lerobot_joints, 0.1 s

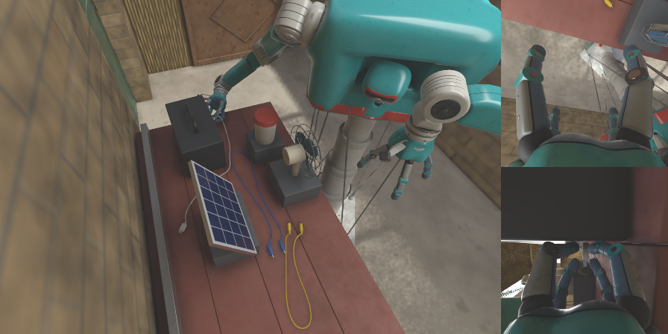R joints -43 21 36 48 -27 91 -90, -2 -577 47, 100 7 -4, -7 69 -72, 25, tips 0 -19 123, 17 0 122, 0 19 123, -19 0 123. L joints 90 28 -67 106 -86 95 6, 354 16 325, 0 0 -100, 0 -100 0, 126, tips 0 73 123, 73 0 123, 0 -73 123, -73 0 123. Torso joints 557. Base. Camera 797 -224 848, -58 -14 -80, -22 97 -1
{"right_j1.pos": -43.5, "right_j2.pos": 21.5, "right_j3.pos": 35.8, "right_j4.pos": 48.5, "right_j5.pos": -26.6, "right_j6.pos": 91.1, "right_j7.pos": -90.0, "right_grip.pos": 20, "right_thumb_x.pos": 0.0, "right_thumb_y.pos": -19.0, "right_thumb_z.pos": 122.7, "right_index_x.pos": 16.5, "right_index_y.pos": 0.0, "right_index_z.pos": 122.2, "right_middle_x.pos": 0.0, "right_middle_y.pos": 19.3, "right_middle_z.pos": 122.8, "right_ring_x.pos": -19.1, "right_ring_y.pos": 0.0, "right_ring_z.pos": 123.0, "left_j1.pos": 89.9, "left_j2.pos": 27.9, "left_j3.pos": -67.2, "left_j4.pos": 105.6, "left_j5.pos": -85.6, "left_j6.pos": 94.8, "left_j7.pos": 5.7, "left_grip.pos": 100, "left_thumb_x.pos": 0.0, "left_thumb_y.pos": 72.7, "left_thumb_z.pos": 123.1, "left_index_x.pos": 72.8, "left_index_y.pos": 0.0, "left_index_z.pos": 123.1, "left_middle_x.pos": 0.0, "left_middle_y.pos": -72.8, "left_middle_z.pos": 123.1, "left_ring_x.pos": -72.8, "left_ring_y.pos": 0.0, "left_ring_z.pos": 123.1, "t1.pos": 556.6, "forward.pos": 0.0, "left.pos": 0.0, "turn_left.pos": 0.0}

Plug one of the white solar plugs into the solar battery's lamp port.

{"right_j1.pos": -49.2, "right_j2.pos": 20.1, "right_j3.pos": 35.5, "right_j4.pos": 57.8, "right_j5.pos": -28.8, "right_j6.pos": 83.2, "right_j7.pos": -88.8, "right_grip.pos": 26, "right_thumb_x.pos": 0.0, "right_thumb_y.pos": -22.0, "right_thumb_z.pos": 122.7, "right_index_x.pos": 27.5, "right_index_y.pos": 0.0, "right_index_z.pos": 122.2, "right_middle_x.pos": 0.0, "right_middle_y.pos": 22.3, "right_middle_z.pos": 122.8, "right_ring_x.pos": -22.2, "right_ring_y.pos": 0.0, "right_ring_z.pos": 123.0, "left_j1.pos": 89.9, "left_j2.pos": 28.0, "left_j3.pos": -67.2, "left_j4.pos": 105.7, "left_j5.pos": -85.6, "left_j6.pos": 94.8, "left_j7.pos": 5.7, "left_grip.pos": 100, "left_thumb_x.pos": 0.0, "left_thumb_y.pos": 72.7, "left_thumb_z.pos": 123.1, "left_index_x.pos": 72.8, "left_index_y.pos": 0.0, "left_index_z.pos": 123.1, "left_middle_x.pos": 0.0, "left_middle_y.pos": -72.8, "left_middle_z.pos": 123.1, "left_ring_x.pos": -72.8, "left_ring_y.pos": 0.0, "left_ring_z.pos": 123.1, "t1.pos": 556.7, "forward.pos": 0.0, "left.pos": 0.0, "turn_left.pos": 0.0}
